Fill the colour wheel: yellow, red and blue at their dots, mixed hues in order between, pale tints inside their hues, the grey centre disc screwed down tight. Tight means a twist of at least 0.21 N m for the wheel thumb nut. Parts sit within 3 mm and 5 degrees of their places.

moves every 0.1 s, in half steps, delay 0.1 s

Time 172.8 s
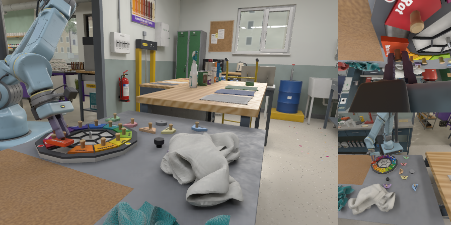C514 R431555390542589483516512598014e403456460

R500502500
hold
hold
R499502502
R497504503499500502500
R497506503
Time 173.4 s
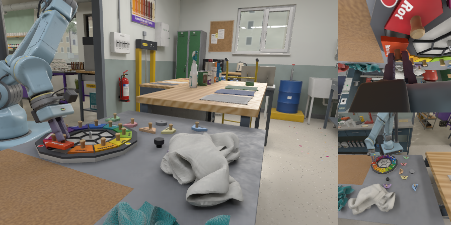C514 R430556391541589483516512598014e404456460

R499506502
hold
hold
hold
R501502498
R501504498
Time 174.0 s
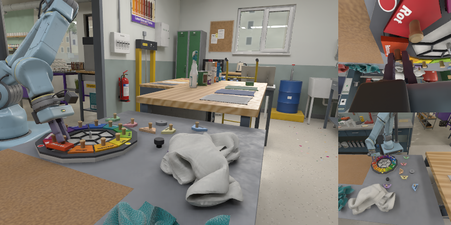C514 R430557391541589482516512598014e405456460

R500506500
hold
R499504502
R501502502
R503502505
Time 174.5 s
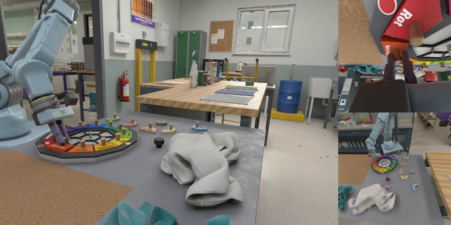C514 R430558391541589482516512598014e405457460

R503502505502500499500
R501502502505500497500
R498502499507500496500
R498502499509500497500
R498504499511500497500
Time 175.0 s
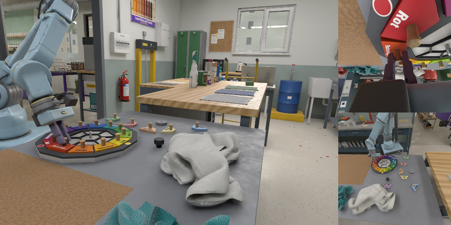C514 R430559392543589487516507598014e405457457

R501504498511500497500
R499504498507500496500
R498504499505500497500
hold
hold
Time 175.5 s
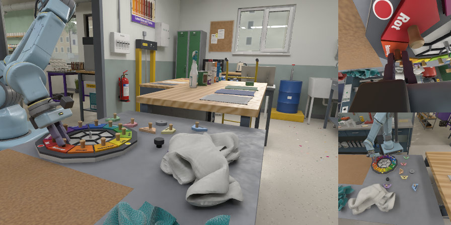C514 R430560391545589493516500599014e405457453

R500500500
hold
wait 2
R500500500500500500514
R500500500500500500511
hold
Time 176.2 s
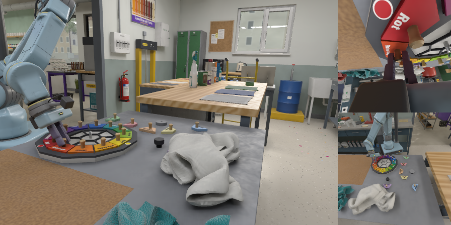C514 R430560391545589493516500599022e405457453

hold
hold
R501500498
R499500496
hold
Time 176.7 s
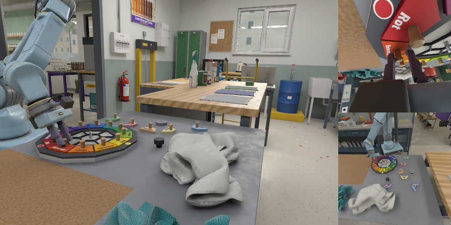C514 R430560391545589493516500599025e405457453

hold
hold
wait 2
R498484499
R498468501500498500500
R503458518501494502500
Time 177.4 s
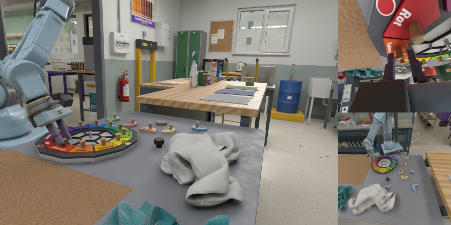C514 R430556391545589493515500599025e402455454

R514458536500488506500
R525468554499480510500
R533482569500476513500
R539490579500474515500
R542492588500470515500
